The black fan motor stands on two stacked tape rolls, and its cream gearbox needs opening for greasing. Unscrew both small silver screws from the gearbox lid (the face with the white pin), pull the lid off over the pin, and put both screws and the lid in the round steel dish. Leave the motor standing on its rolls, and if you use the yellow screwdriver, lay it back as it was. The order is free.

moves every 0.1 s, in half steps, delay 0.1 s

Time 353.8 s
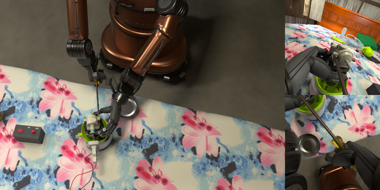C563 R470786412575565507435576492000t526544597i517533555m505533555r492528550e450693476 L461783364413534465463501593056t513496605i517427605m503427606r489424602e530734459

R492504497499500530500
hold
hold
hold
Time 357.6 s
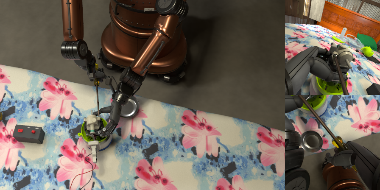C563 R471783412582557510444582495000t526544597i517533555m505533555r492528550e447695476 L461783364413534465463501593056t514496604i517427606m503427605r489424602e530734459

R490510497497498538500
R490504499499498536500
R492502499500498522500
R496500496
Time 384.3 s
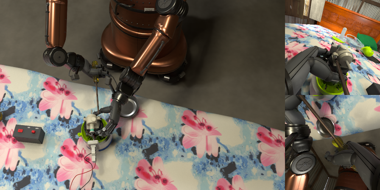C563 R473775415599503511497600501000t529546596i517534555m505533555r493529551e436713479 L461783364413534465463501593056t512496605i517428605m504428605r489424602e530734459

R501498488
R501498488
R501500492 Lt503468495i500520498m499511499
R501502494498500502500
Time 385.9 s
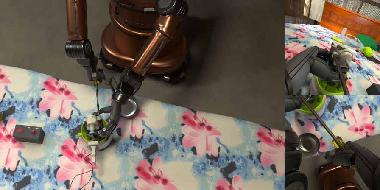C563 R469784412576565510436576493000t529546596i517534555m505533555r493529551e451692476 L461783364413534465463501593056t513495605i517427606m503427606r489424602e530734459

R496502498500500524500
hold
hold
hold
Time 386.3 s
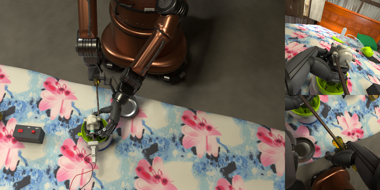C563 R468785412563577508424564492000t529546596i517534555m505533555r493529551e459690475 L461783364413534465463501593056t513495605i517427606m503427606r489424602e530734459

R500498498 Lt500469495i500523497m501513497
hold
R500500502500500500500
R501500512
R498494520504498498500
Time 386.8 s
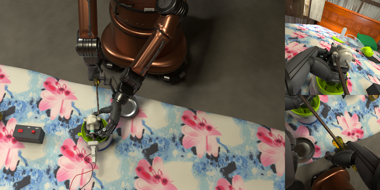C563 R468786412563577508423564491000t529546596i517534555m505533555r493529551e459689475 L461783364413534465463500593056t513496605i517427606m504427606r490424602e530734459

R501492516506498477500
R509488507506500455500
R508484503505500447500
R508482501505500445500
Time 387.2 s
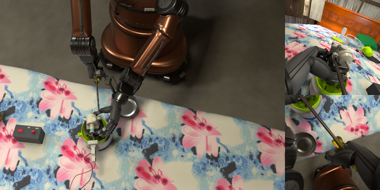C563 R469784415575565510435576493000t529546596i517534555m505533555r493529551e451690476 L461783364413534465463501593056t512496605i518428606m504428605r490424602e530734459

R510480499505502443500
R508482499503502444500
R506482501503502446500
R504480502506502449500 Lt503468495i499521497m500511498
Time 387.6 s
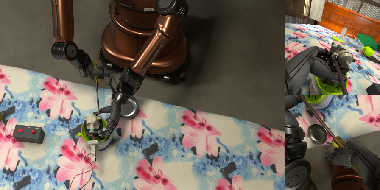C563 R472779415595528511472596497000t529546596i517534555m505533555r493529551e438702478 L461783364413534465463500593056t512496605i518428606m504428605r490424602e530734459

R500486500503500468500
R498496500
R500498500500500498500
hold
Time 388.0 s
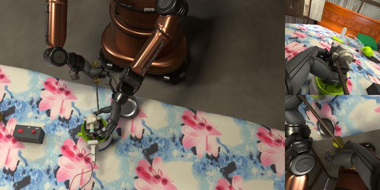C563 R473775415599504511496600500000t529546596i517534555m505533555r493529551e436713479 L461783364413534465463501593056t512496605i517428606m504428605r490424602e530734459

hold
R502500498
R503500494
R503500490
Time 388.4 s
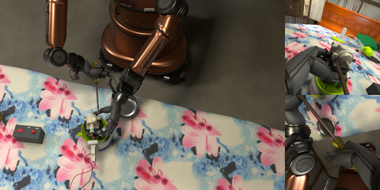C563 R473775415599503511497600500000t529546596i517534555m505533555r493529551e436714479 L461783364413534465463501593056t512496605i517428606m504428605r490424602e530734459

R501498488
R501498492
R501496494500500502500
R502502496499500514500
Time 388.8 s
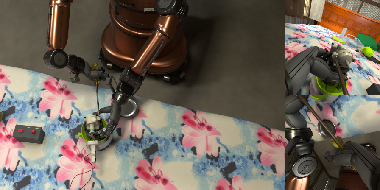C563 R473776413599503511497600500000t529546596i517534555m505533555r493529551e439718478 L461783364413534465463501593056t513496605i517428606m503427605r490424602e530734459

R502510498497500530500
R498512500495498537500
R496510500497498538500
R494512499497498538500
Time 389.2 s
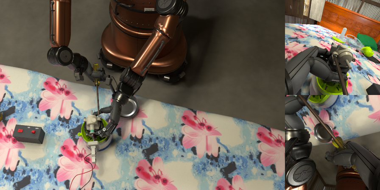C563 R473778412597521511479598497000t529546596i517534555m505533555r493529551e439708478 L461783364413534465463500593056t513496605i517428606m503427605r490424602e530734459

R494510499497498538500
R494510499497498538500
R494510497497498538500
R492510497497498538500
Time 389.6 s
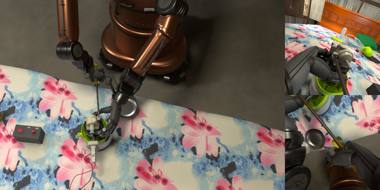C563 R472782413587548510453588494000t529546596i517534555m505533555r493529551e445697476 L461783364413534465463501593056t513496605i517428606m503427605r490424602e530734459

R490508499497498538500
R494508497497500538500
R494508497497500536500
R492502499500498524500
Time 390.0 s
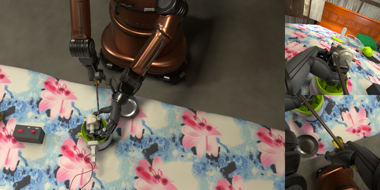C563 R469785412571570508430571492000t529546596i517534555m505533555r493529551e454691475 L461783364413534465463501593056t513496605i517428606m503427605r490424602e530734459

R496496498
hold
hold
R499498512
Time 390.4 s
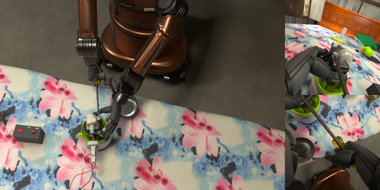C563 R468786412563577508424564491000t529546596i517534555m505533555r493529551e459689475 L461783364413534465463501593056t513496605i517428606m503427605r490424602e530734459

R498498520502498496500
R505494516504500478500
R511488507506500457500
R510482501505500447500
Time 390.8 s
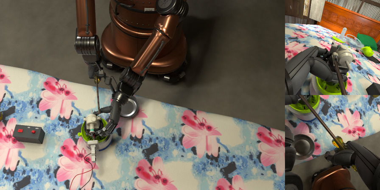C563 R469785415569572509428569492000t529546596i517534555m505533555r493529551e455688476 L461783364413534465463501593056t512496605i517428606m504427605r490424602e530734459

R510480501505500445500
R510480501505500443500
R508480501505500443500
R506478499505502445500
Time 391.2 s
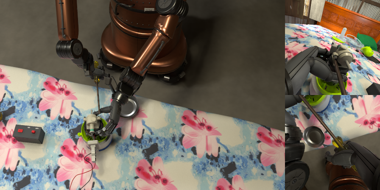C563 R472780415592538511462592496000t529546596i517534555m505533555r493529551e441698478 L461783364413534465463501593056t512496605i517428606m504427605r490424602e530734459

R504478500506502449500
R500486500503500468500
hold
R500498502500500498500
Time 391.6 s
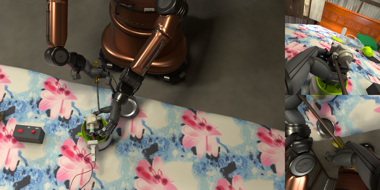C563 R473775415599505511495600500000t529546596i517534555m505533555r493529551e436712479 L461783364413534465463501593056t512496605i517428606m504427605r490424602e530734459

Lt504468495i500521497r499505500
R500498500
hold
R500500496
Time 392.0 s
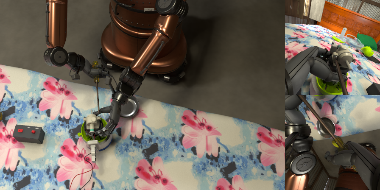C563 R473775415599503511497600500000t529546596i517534555m505533555r493529551e435713479 L461783364413534465463501593056t512496605i518428606m504427605r489424602e530734459

R499500492
R501500490
R501498488
R501498492
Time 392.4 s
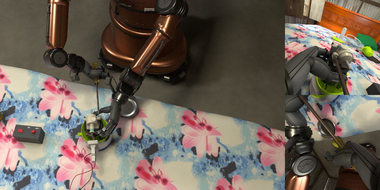C563 R473775413599504511496600500000t529546596i517534555m505533555r493529551e438715479 L461783364413534465463501593056t512496605i518428606m504428605r489425602e530734459

R501500494498500502500
R502506496497500516500
R502508500499500530500
R496510502497498536500
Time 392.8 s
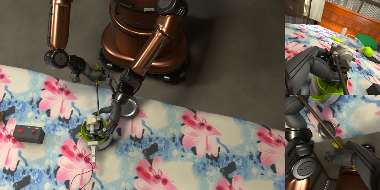C563 R474776412599509511492600498000t529546596i517534555m505533555r493529551e439715478 L461783363413534465463501593056t514496605i518427606m503427605r489425602e530734459

R496512500497498536500
R496510498497498538500
R494510497497498538500
R494510497497498538500 Lt501468495m500512498r501505500
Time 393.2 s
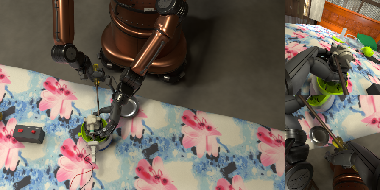C563 R473780412593535511465594496000t529546596i517534555m505533555r493529551e441702477 L461783364413534465463501593056t514496605i518427606m503427605r489425602e530734459

R496510498497500538500
R494510499497500538500
R490510497497498538500
R490508497497498538500
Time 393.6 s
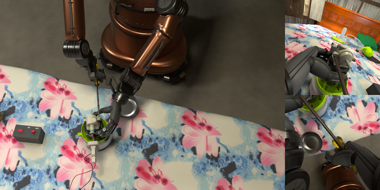C563 R471784412580560509441580493000t529546596i517534555m505533555r493529551e449693476 L461783364413534465463500593056t514496605i518427606m503427605r489425602e530734459

R490504497499498536500
R494502497500498524500
R498500498
Lt500468495
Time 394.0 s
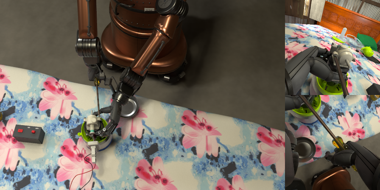C563 R468786412564577508424564491000t529546596i517534555m505533555r493529551e459690475 L461783364413534465463500593056t514496605i518427606m503427605r489425602e530734459

hold
hold
R499498512
R498498522502498498500
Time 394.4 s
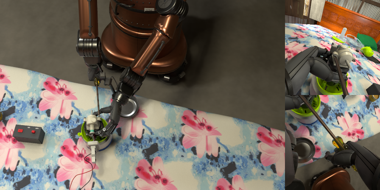C563 R468786412563577507423563491000t529546596i517534555m505533555r493529551e459689475 L461783364413534465463500593056t513496605i518428606m503427605r489425602e530734459

R505492516504500478500
R511484507508500455500
R510482501507500447500
R510482501505500445500
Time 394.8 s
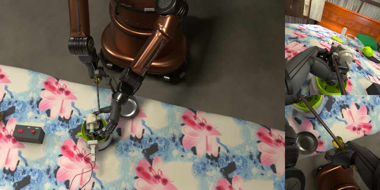C563 R470783415578561510439579493000t529546596i517534555m505533555r493529551e451689476 L461783364413534465463501593056t512496605i518428606m503428605r489425602e530734459

R508478501505500443500
R506478501505500443500
R506478499505502445500
R504478500506502449500
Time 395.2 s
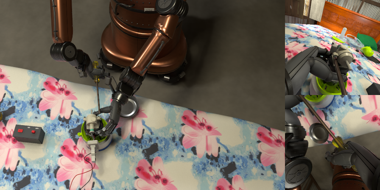C563 R473778415596524512477597497000t529546596i517534555m505533555r493529551e438701478 L461783364413534465463501593056t512496605i518428606m503428605r489425602e530734459

R498486502503500468500
R498496502
R502498500500500498500
hold
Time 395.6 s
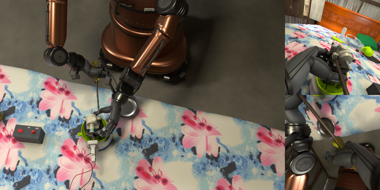C563 R473775415599504512496600500000t529546596i517534555m505533555r493529551e436712479 L461783364413534465463501593056t512497605i518428606m503428605r489425602e530734459

R500500500
R500502496
R499502492
R501502490 Lt503467495
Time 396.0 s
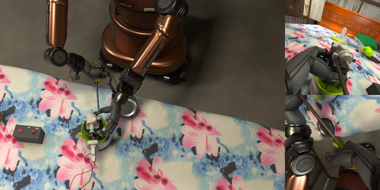C563 R473775414599504512496600500000t529546596i517534555m505533555r493529551e436713479 L461783364413534465463501593056t512497605i518428606m503428605r489425602e530734459

R501500490
R501500492
R499496494500500502500
R502502498499500514500
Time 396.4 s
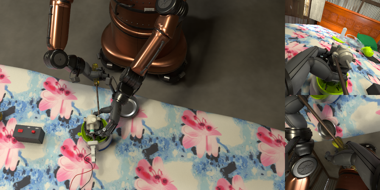C563 R473776413599504512496600500000t529546596i517534555m505533555r493529551e439718478 L461783364413534465463500593056t513496605i518428606m503428605r489425602e530734459

R500510498497500530500
R496510500497498536500
R496510500497498536500
R496510498497498538500
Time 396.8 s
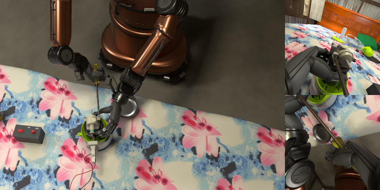C563 R473779413596525511475597497000t529546596i517534555m505533555r493529551e439708478 L461783364413534465463500593056t513496605i518428606m503428605r489425602e530734459

R494510499497498538500
R494510499497498538500
R492510497497498538500
R494512497495500539500
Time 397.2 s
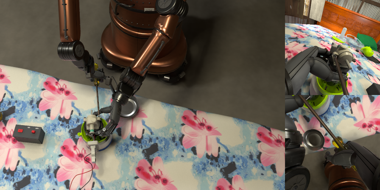C563 R471782413585551511450586494000t529546596i517534555m505533555r493529551e445697476 L461783364413534465463500593056t513496605i518428606m503428605r489425602e530734459

R494512497495500539500
R490508497497498538500
R490504497499498536500
R494500499500498522500
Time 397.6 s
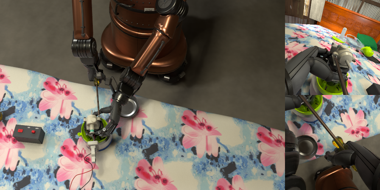C563 R469786412568573508428569491000t529546596i517534555m505533555r493529551e454691475 L461783364413534465463500593056t513496605i518428606m503428605r489425602e530734459

R498498498
hold
hold
hold
R497498512
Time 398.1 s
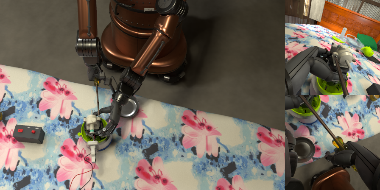C563 R468786412564577508424564490000t529546596i517534555m505533555r493529551e458689475 L461783364413534465463500593056t513496605i518428606m503428605r489425602e530734459

R500496520502500498500
R505492516504500480500
R513488507506500457500
R510482501507500447500
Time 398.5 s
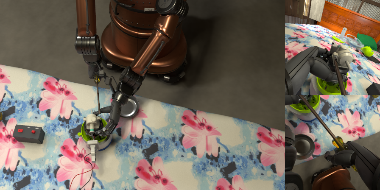C563 R469785415568572509428569491000t529546596i517534555m505533555r493529551e455688476 L461783364413534465463501593056t512496605i518428606m503428605r489425602e530734459

R510482501505500445500
R508480501505500445500
R508478501505502443500
R506476499505502443500
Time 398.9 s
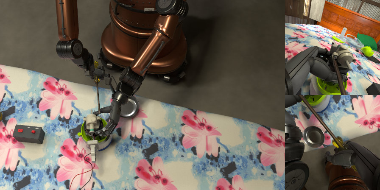C563 R472781415591539512461592496000t529546596i517534555m505533555r493529551e441698477 L461783364413534465463501593056t512496605i518428606m503428605r489425602e530734459

R500478500506500449500
R500488500503500470500
hold
R500498502500500498500
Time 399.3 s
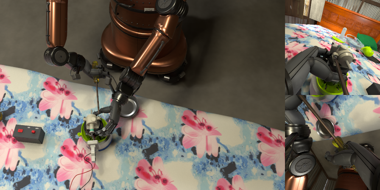C563 R473775415599505512495600500000t529546596i517534555m505533555r493529551e436712479 L461783364413534465463501593056t512496605i518428606m503428605r489425602e530734459

hold
R500498500
R500500500
hold
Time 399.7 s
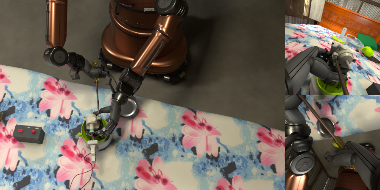C563 R473775415599504512496600500000t529546596i517534555m505533555r493529551e436712479 L461783364413534465463501593056t512496605i518428606m503428605r489425602e530734459

hold
hold
hold
R500498496
R501498492
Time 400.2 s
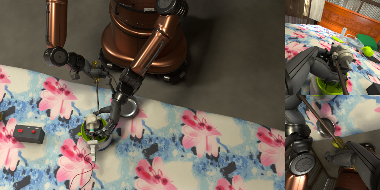C563 R473775415599504512496600500000t529546596i517534555m505533555r493529551e436713479 L461783364413534465463501593056t512496605i518428606m503428605r489425602e530734459

R503500490
R501498488
R501498490
R503500492498502502500
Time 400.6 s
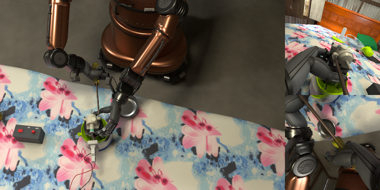C563 R473775413599504512496600500000t529546596i517534555m505533555r493529551e439717478 L461783364413534465463501593056t512496605i518428606m503428605r489425602e530734459

R500506498497500514500
R496510502497498528500
R496510500497498536500
R500510498497500538500
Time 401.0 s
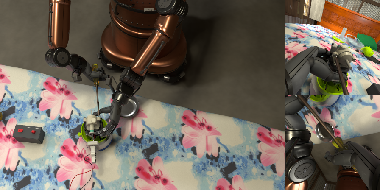C563 R473777413598515511485599497000t529546596i517534555m505533555r493529551e438711478 L461783364413534465463500593056t513496605i518428606m503428605r489425602e530734459

R498510498497500538500
R494510499497498538500
R492510497497498538500
R492510499497498538500
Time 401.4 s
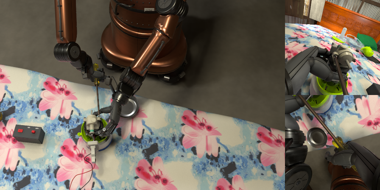C563 R472781412590542510458591495000t529546596i517534555m505533555r493529551e443699477 L461783364413534465463500593056t513496605i518428606m503428605r489425602e530734459

R492508499497498538500
R490508497497498538500
R492508497497500538500
R494508497497500534500
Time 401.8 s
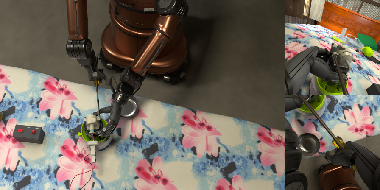C563 R469784412575566509435575492000t529546596i517534555m505533555r493529551e452692476 L461783364413534465463500593056t513496605i518428606m503428605r489425602e530734459

R494500497500498522500
R496496498
hold
hold
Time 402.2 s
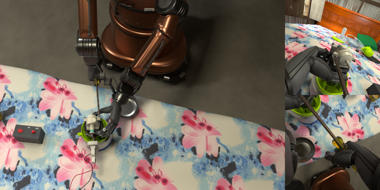C563 R468786412563577508424564491000t529546596i517534555m505533555r493529551e459689475 L461783364413534465463500593056t513496605i518428606m503428605r489425602e530734459

hold
R497498512
R500498522502500496500
R506494518504500478500
R511488507506500457500
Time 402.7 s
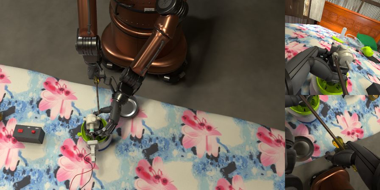C563 R468786414564576508424565491000t529546596i517534555m505533555r493529551e458687476 L461783364413534465463501593056t512496605i518428606m503428605r489425602e530734459

R510484501505500447500
R510482501505500443500
R508480501505500443500
R508480501505502445500
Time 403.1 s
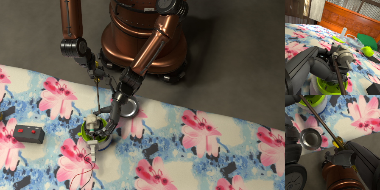C563 R471782415587548511452588494000t529546596i517534555m505533555r493529551e443694477 L461783364413534465463501593056t512496605i518428606m503428605r489425602e530734459

R506480499505502445500
R502480500505500447500
R498486502503500468500
hold
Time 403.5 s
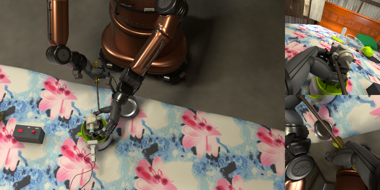C563 R473776415599509512491600499000t529546596i517534555m505533555r493529551e436710479 L461783364413534465463501593056t512496605i518428606m503428605r489425602e530734459

R500498500500500498500
R500500500
hold
hold
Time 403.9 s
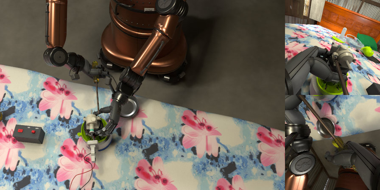C563 R473776415599503512497600499000t529546596i517534555m505533555r493529551e435713479 L461783364413534465463501593056t512496605i518428606m503428605r489425602e530734459

R502498496
R501498492
R503498490
R501498488
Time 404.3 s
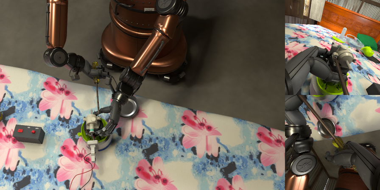C563 R473775414599503512497600499000t529546596i517534555m505533555r493529551e436714479 L461783364413534465463501593056t512496605i518428606m503428605r489425602e530734459

R501500492
R501502494498500502500 Li498521497r502505500
R502506496497500516500
R500506498499500530500
